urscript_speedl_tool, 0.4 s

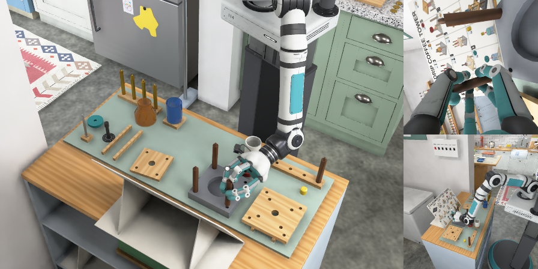R 95 1199 959, -75 30 -58, 66 43 -62, 17, tips 0 -15 147, 24 -6 146, 10 20 147, -10 8 148, -25 -8 109. Base. Camera 1333, 1 71 70, 100 -2 0

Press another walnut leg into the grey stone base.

speedl(in_tool([0.004, 0.004, 0.003, -0.02, 0.07, -0.05]), a=5)
rq_move(228)
set_thumb([0.000, 0.000, 0.000])
set_index([0.000, 0.000, 0.000])
set_middle([0.000, 0.000, 0.000])
set_ring([0.000, 0.000, 0.000])
set_little([0.000, 0.000, 0.000])
set_base([0.000, 0.000, 0.000])
